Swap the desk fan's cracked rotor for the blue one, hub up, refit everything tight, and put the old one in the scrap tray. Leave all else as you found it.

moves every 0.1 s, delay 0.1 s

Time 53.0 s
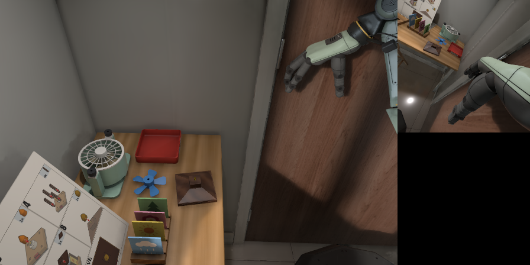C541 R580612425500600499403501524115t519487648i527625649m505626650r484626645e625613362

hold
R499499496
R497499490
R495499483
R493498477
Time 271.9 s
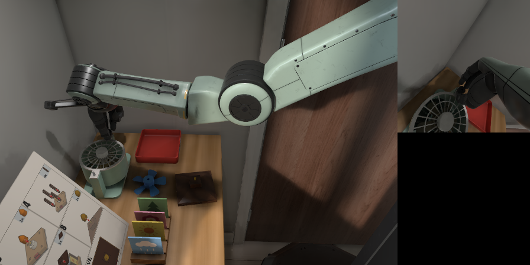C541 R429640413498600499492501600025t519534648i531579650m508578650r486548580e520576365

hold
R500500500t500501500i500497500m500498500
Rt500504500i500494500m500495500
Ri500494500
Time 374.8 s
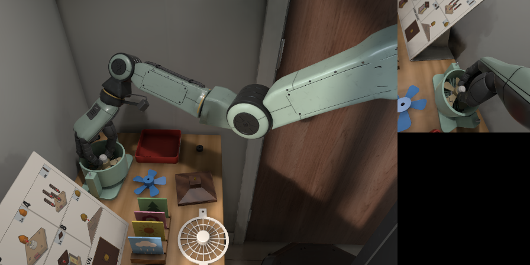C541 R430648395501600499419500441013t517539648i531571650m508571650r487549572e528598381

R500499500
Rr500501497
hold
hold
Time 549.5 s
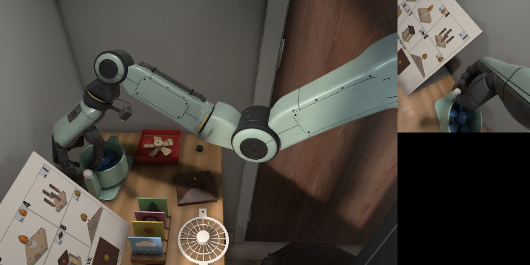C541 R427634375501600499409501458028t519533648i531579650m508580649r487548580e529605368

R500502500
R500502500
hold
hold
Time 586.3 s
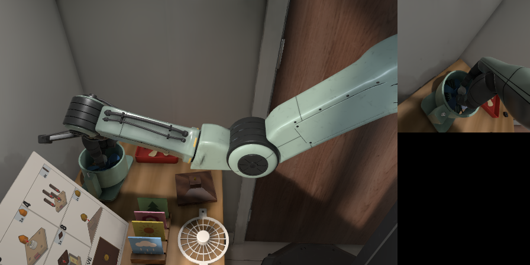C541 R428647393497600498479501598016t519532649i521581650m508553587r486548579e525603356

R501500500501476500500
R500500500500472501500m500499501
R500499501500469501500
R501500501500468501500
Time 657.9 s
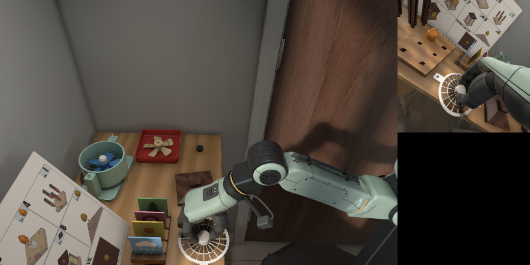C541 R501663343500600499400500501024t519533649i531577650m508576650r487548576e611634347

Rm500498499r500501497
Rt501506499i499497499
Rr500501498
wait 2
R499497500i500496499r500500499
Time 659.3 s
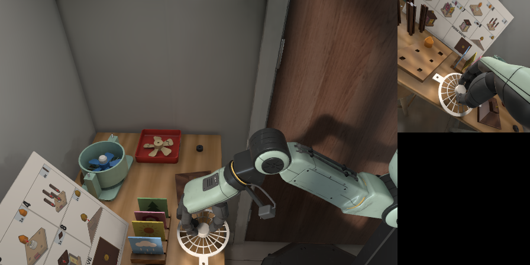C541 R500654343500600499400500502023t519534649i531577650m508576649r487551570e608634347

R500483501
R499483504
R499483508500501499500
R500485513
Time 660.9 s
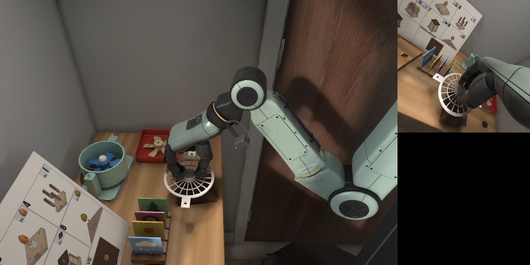C541 R490636370501600498400501508023t520534649i531577650m508576649r487551569e584633352

R477498512501502500500
R477498512
R477497513500501501500
R477496514500501501500
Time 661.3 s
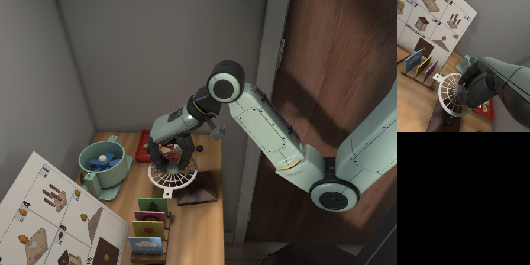C541 R480634376501600499400501510023t520534649i531577650m508576649r487551569e574631355

R477497514500502500500
R477497513
R478497512501501501500
R478497510501501501500
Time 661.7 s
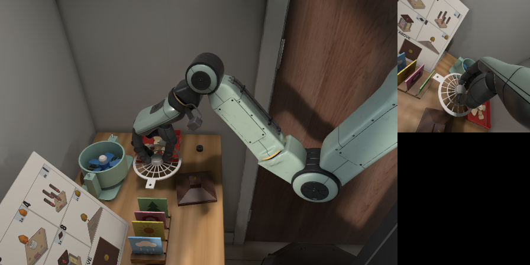C541 R470633382501600498401501512023t520534649i531577650m508576649r487551569e564628360

R477498509500501501500
R476500508500501501500
R477501508
R478501507500501501500
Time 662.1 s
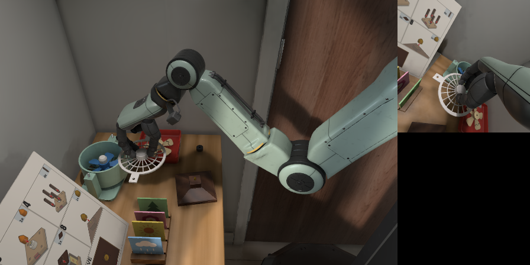C541 R459633386501600498401501513023t520534649i531577650m508576649r487551569e556624362

R479500506500502501500
R479499506
R479499505501501500500
R480499505
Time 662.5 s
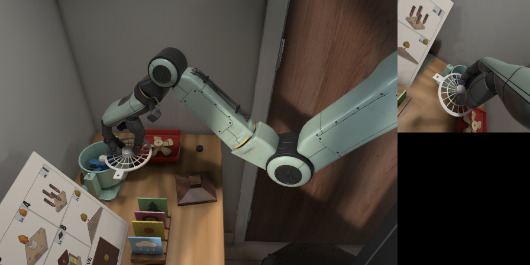C541 R449633389501600498401501515023t520534649i531577650m508576649r487551569e549620365

R481499505500501501500
R482499505500501501500
R483499504
R484501504
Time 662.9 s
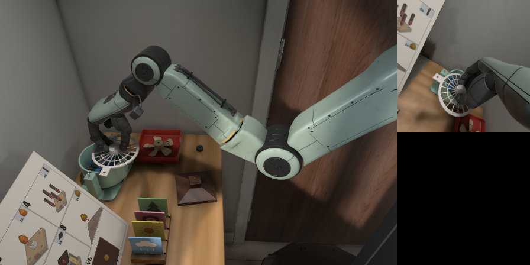C541 R441633391501600498401501516023t520534649i531577650m508576649r487551569e543616366

R485501504500501501500
R486502504
R486501503
R489502503500501500500t500506499i499495498m500499500
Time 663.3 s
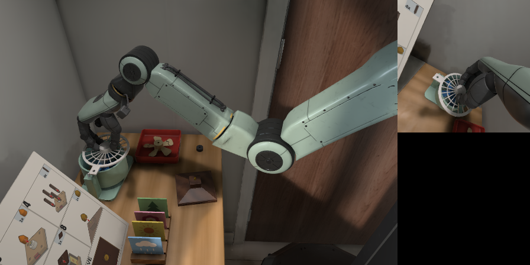C541 R434634392501600498401501517023t520534649i531577650m508576649r487551569e538613367

R490502503
R492503502
R494502501
R496500501
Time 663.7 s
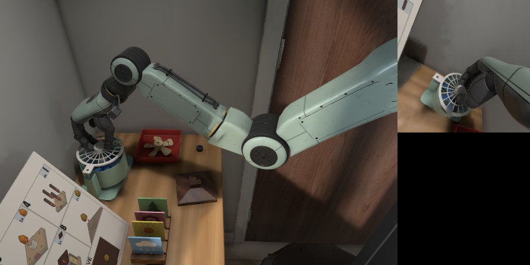C541 R430635394501600498402501518023t519534649i531577650m508576650r487551569e535610368

hold
hold
hold
R501501500
R501503500
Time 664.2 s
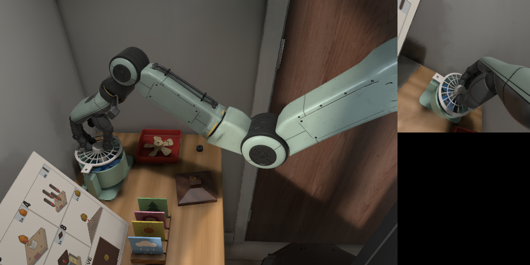C541 R429635394500600498402501518023t519534649i531577650m508576650r487551569e534609368

R501504500
R500504500
R500503500
R500502499
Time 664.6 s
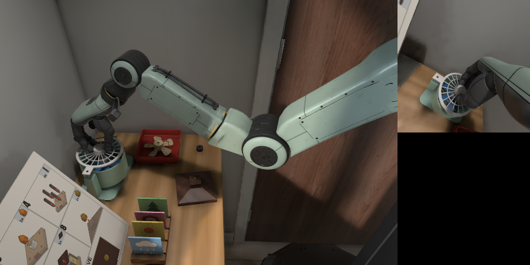C541 R430637394501600498402501518023t519534649i531577650m508576650r487551569e535610368

hold
R500501500
hold
hold
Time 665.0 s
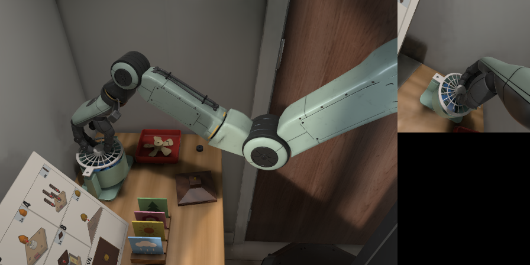C541 R430637394500600498402501518023t519534649i531577650m508576650r487551569e535610368

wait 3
R500500501
R500501501
hold
R500502500
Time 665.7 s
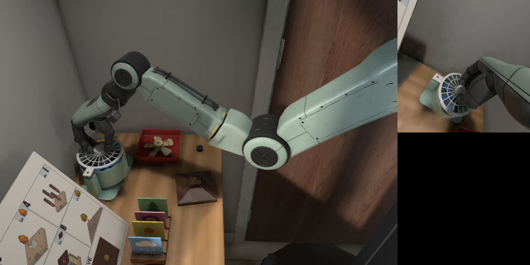C541 R429638394500600498402501518023t519534649i531577650m508576650r487551569e535610368

hold
R500501500
R501501500
R501502500
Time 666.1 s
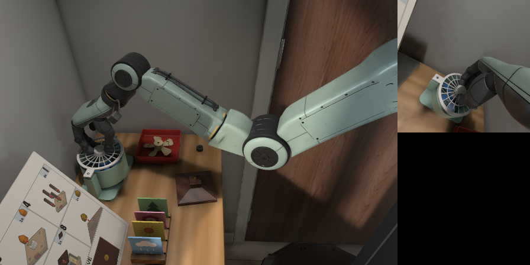C541 R429638394500600498402501518023t519534649i531577650m508576650r487551569e536610368

R501502500
R501502500
R500503500
R500503500
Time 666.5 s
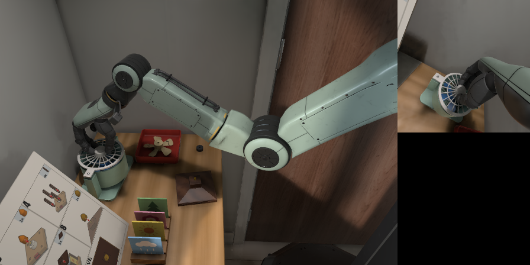C541 R430639394500600498402501518023t519534649i531577650m508576650r487551569e536611368

R500502500
R501502500
hold
R500502500
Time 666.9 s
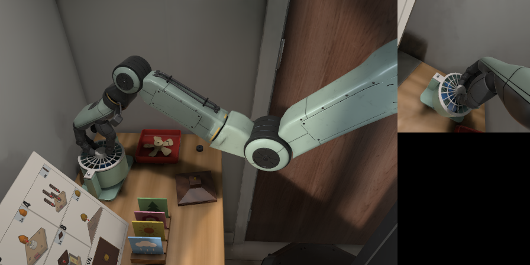C541 R430640394501600498402501518023t519534649i531577650m508576650r487551569e536611368

hold
R500501500t502507499
R500501500
hold
R500500500
hold
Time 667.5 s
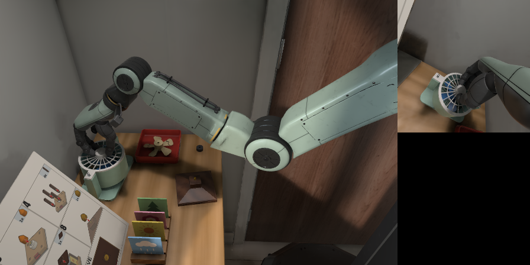C541 R430641394501600498402501518023t520534649i531577650m508576650r487551569e536611368

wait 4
Rt501505499i499496499
Rt500502500i500498500
Rt500499500i500501500m500501500
hold
Rt500499500i500501500m500501500
Rt500499500i500501500m500502500
Rt500497500i500503500m500503500
Rt500493500i500506500m500507500r500499503
Rr500499506
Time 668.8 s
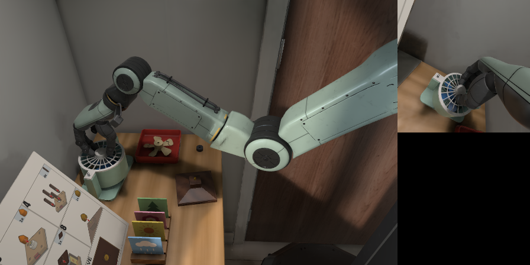C541 R430641394500600498402501518030t519531649i531580650m508579650r487551569e536611368

Rt500494499r500499507
Rt500497499r500499506
Rt500500499r500499505
Rt500502500
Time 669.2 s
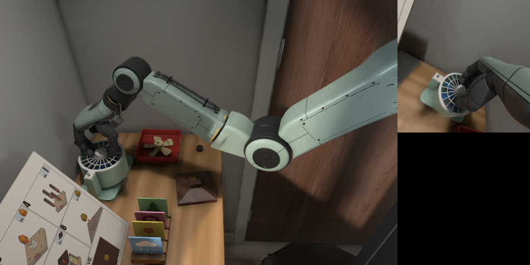C541 R430641394500600498402501518041t519524648i531584650m508584650r487549577e536611368

Rt500503501
hold
hold
Rt500501500
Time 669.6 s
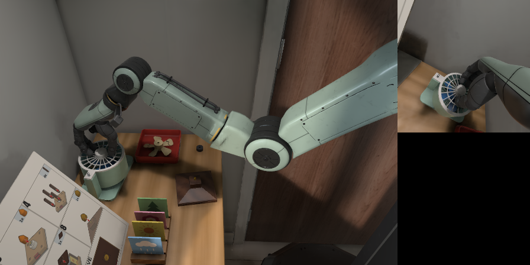C541 R430641394500600498402501518038t520527649i531584650m508584650r487549579e536611368

hold
R500496500
R500491499
R500487499
R500485500
R503483502
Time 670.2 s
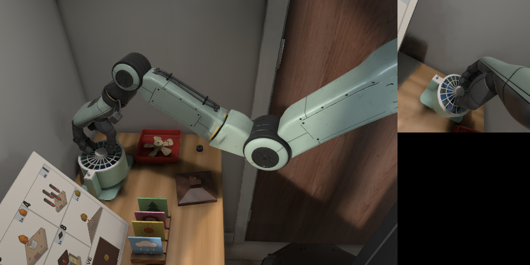C541 R430637394500600498402501518037t520528649i531584650m508584650r487549579e536611368

R508483504t500502500i500498500m500499500
R515489506i500499500
R520495509t500506499i499497499m500497499r500500499
R523500511t500503500i500497500m500498500r500500501
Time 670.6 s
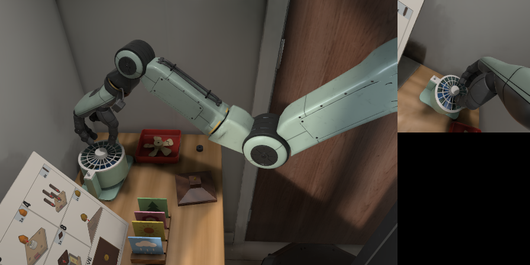C541 R433631395500600498402500518035t520529649i531583650m508584650r487549579e536611369

R524502512t500503500i500498500m500499500r500499500
R525504512t500499500i500501500r500500501
R526505513500499500500i500499500m500499500
R528505514
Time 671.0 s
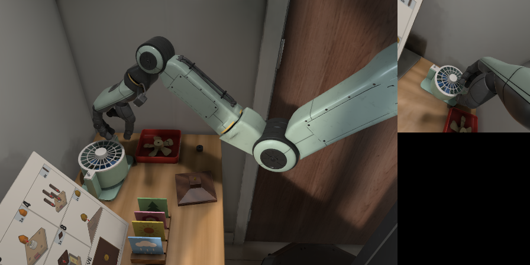C541 R444631400500600498402500518030t520532649i531581650m508582650r487548580e543615371

R528505514500499499500i500499500
R528504515500499499500
R528503515500499499500
R529503514500499499500
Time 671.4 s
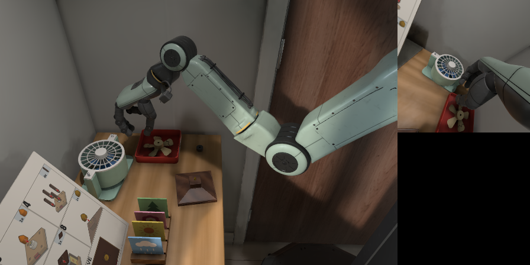C541 R457633407500600499401500516030t520531649i531580650m508581650r487549580e552620372

R531505513
R532507513500499500500
R531509511
R531511510500499499500
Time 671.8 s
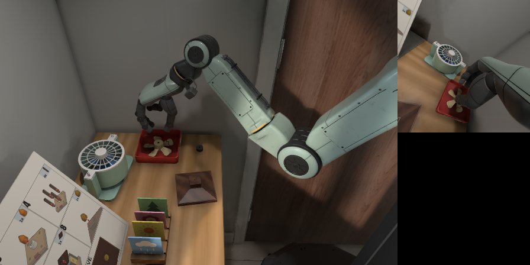C541 R470635413499600499401500515030t520531649i531580650m508581650r487549580e561624373

R531512510
R529513509500499499500
R527514508
R525513507500499500500
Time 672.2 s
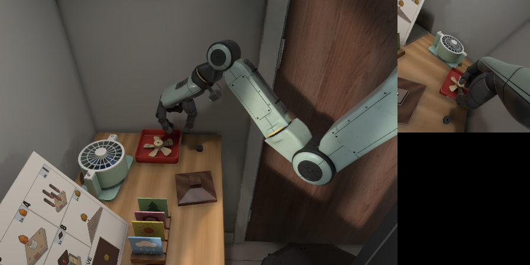C541 R484641418500600499401500513030t520531649i531580650m508581650r487549580e570628371

R524513507500498500500
R522514506
R519515506
R513518504
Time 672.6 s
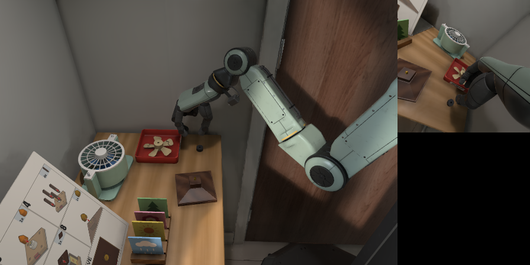C541 R495647421500600499401500511030t520531649i531580650m508581650r487549580e578630368

R508520502500499499500
R504519501
R501516500
R500513500
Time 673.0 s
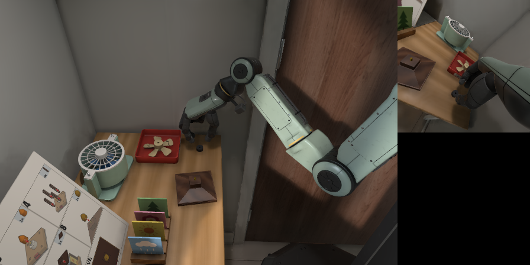C541 R499655422500600499401500510030t520531649i531580650m508581650r487549580e581631366

R499510500
R499505500
hold
R500500500
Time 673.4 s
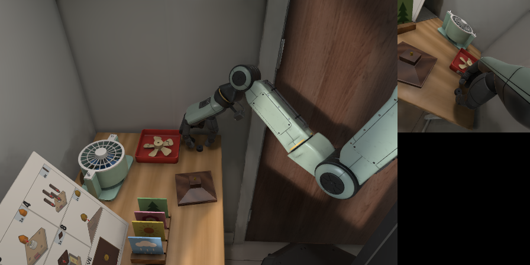C541 R499659422501600499401501510030t520531649i531580650m508581650r487549580e582632364

hold
R500500500500499500500
R500502500
R500505500500498500500
R501506499500497500500
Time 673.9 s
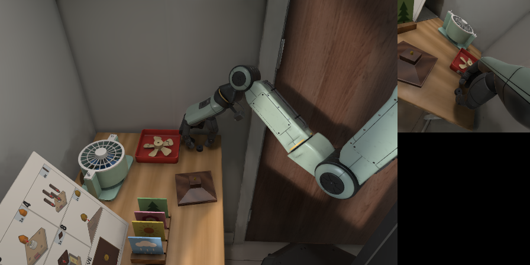C541 R499660422500600499400501509030t520531649i531580650m508581650r487549580e582632364

R501506499500497500500
R500505499500498500500
R500504500500498500500
R501503500
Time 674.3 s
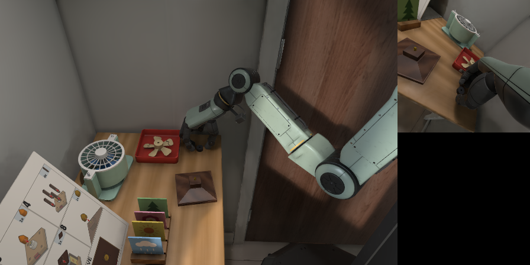C541 R499663422501600499400501505030t520531649i531580650m508581650r487549580e582632364

R501502500
R500502499
R500502499
R500501500
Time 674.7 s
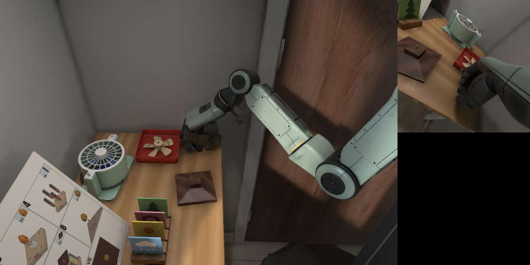C541 R499664422501600499400501504030t520531649i531580650m508581650r487549580e583632364

R500501501
hold
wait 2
Rt500503500i500498500m500497500
Rt500504500i500496500m500496500
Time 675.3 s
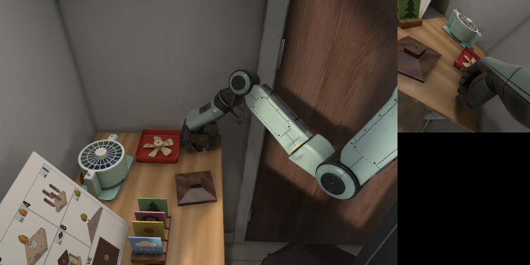C541 R499664422501600499400501504030t520531649i531580650m508581650r487549580e583632364

R500500501t500504500i500496500m500495500
Rt500504500i500496500m500495500
Rt500504500i500496500m500495500
Ri500496500m500495500
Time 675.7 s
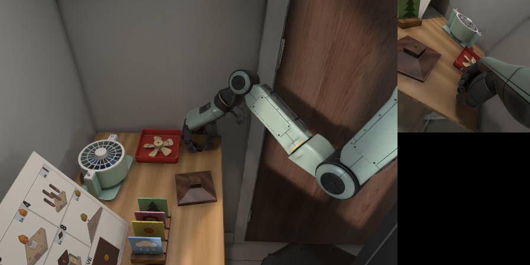C541 R499664422501600499400501504019t520536649i531575650m508575650r487549580e583632364

Rt500504500i500495500m500495500
Rt500499500i500501500m500495500
Rt500501500i500499500m501500500
Rt500505499i499497499m500499499r500500498
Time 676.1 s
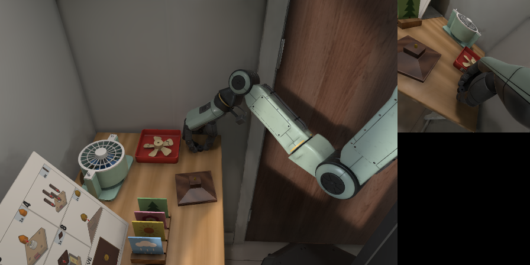C541 R499664422501600499400501504016t520537649i531574650m508570650r487549580e583632364

Rm500500499r500500496
Rm499498499
Rr500500496
Rr500501497
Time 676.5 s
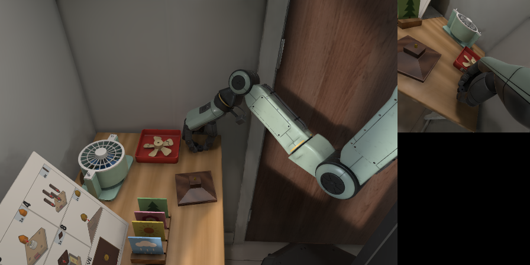C541 R499664422501600499400501504014t519538649i530573650m508570650r487549576e583632364

hold
R500499500
R500497500
R500494500
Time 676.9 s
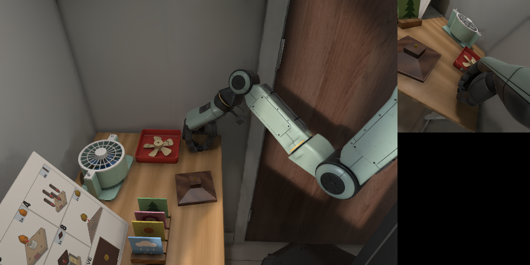C541 R499664422501600499400501504014t519538649i530573650m508570650r487550574e583632364

R500491500
R499489500
R500487500
R500486501
